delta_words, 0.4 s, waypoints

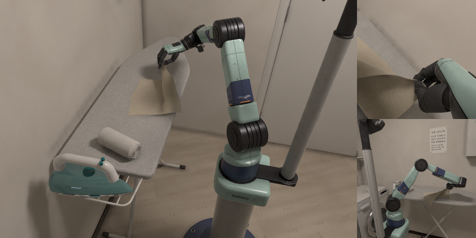R -45 794 1328, -41 90 -16, -86 -44 -27, 0, tips 20 65 110, 23 71 128, 4 58 126, -13 57 122, -27 58 109. Camera 1762, 2 65 76, 100 -3 0

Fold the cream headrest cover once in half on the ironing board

R left 38 up 13 away 13 tipaway 5 cw 8 tipright 13t504517483i498485497m500497499r500500500l500500500
